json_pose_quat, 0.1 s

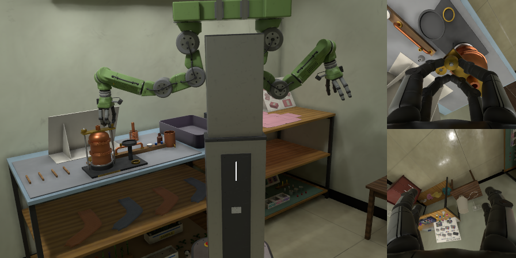R 104 -569 1134, 3 -34 -94, 100 8 0, 126, tips 18 -74 147, 18 74 147, -18 74 147, -18 -74 147. L 113 639 1021, 5 3 -100, -98 21 -4, 22, tips 19 18 146, 18 -20 146, -18 -7 146, -18 3 146. Base. Camera -1645 190 1454, 96 0 -26, -1 -100 -4
{"right": {"position": [0.104, -0.569, 1.134], "rotation": [0.128, 0.667, 0.724, -0.116], "gripper": 0.126, "thumb": [0.018, -0.074, 0.147], "index": [0.018, 0.074, 0.147], "middle": [-0.018, 0.074, 0.147], "ring": [-0.018, -0.074, 0.147]}, "left": {"position": [0.113, 0.639, 1.021], "rotation": [0.029, -0.628, 0.777, -0.002], "gripper": 0.022, "thumb": [0.019, 0.018, 0.146], "index": [0.018, -0.020, 0.146], "middle": [-0.018, -0.007, 0.146], "ring": [-0.018, 0.003, 0.146]}, "base": [0.000, 0.000, 0.000]}

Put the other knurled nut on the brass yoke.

{"right": {"position": [0.105, -0.568, 1.134]}, "left": {"position": [0.122, 0.634, 1.020], "rotation": [0.027, -0.414, 0.910, -0.010], "gripper": 0.007, "thumb": [0.019, 0.007, 0.142], "index": [0.017, -0.004, 0.142], "middle": [-0.018, 0.008, 0.138], "ring": [-0.018, -0.012, 0.137]}}
